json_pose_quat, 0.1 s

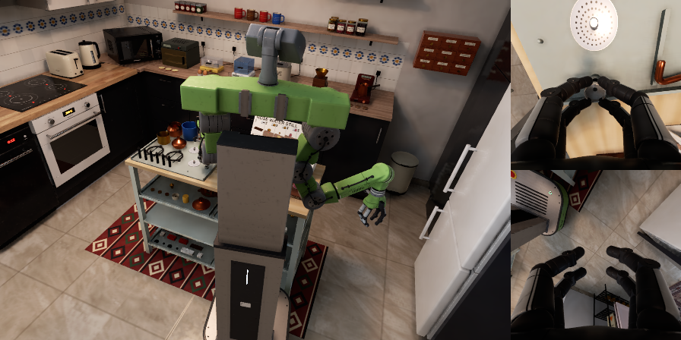R 152 -496 112, -9 -4 -100, 43 -90 0, 31, tips 18 -24 147, 18 23 146, -18 24 147, -18 -24 146. L 510 379 58, 0 0 -100, 94 -35 0, 6, tips 19 10 146, 18 -13 146, -18 -14 146, -18 12 146. Base. Camera -989 -100 1109, 81 10 -58, 17 -98 6
{"right": {"position": [0.152, -0.496, 0.112], "rotation": [0.012, 0.974, 0.221, -0.048], "gripper": 0.031, "thumb": [0.018, -0.024, 0.147], "index": [0.018, 0.023, 0.146], "middle": [-0.018, 0.024, 0.147], "ring": [-0.018, -0.024, 0.146]}, "left": {"position": [0.510, 0.379, 0.058], "rotation": [0.001, 0.822, 0.569, 0.002], "gripper": 0.006, "thumb": [0.019, 0.010, 0.146], "index": [0.018, -0.013, 0.146], "middle": [-0.018, -0.014, 0.146], "ring": [-0.018, 0.012, 0.146]}, "base": [0.000, 0.000, 0.000]}

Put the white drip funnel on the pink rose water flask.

{"right": {"position": [0.152, -0.496, 0.111], "thumb": [0.018, -0.023, 0.147]}, "left": {"position": [0.505, 0.342, 0.087], "rotation": [-0.002, 0.837, 0.547, 0.002], "gripper": 0.000, "thumb": [0.018, 0.003, 0.143], "index": [0.018, -0.003, 0.142], "middle": [-0.018, -0.005, 0.143], "ring": [-0.018, 0.002, 0.142]}}
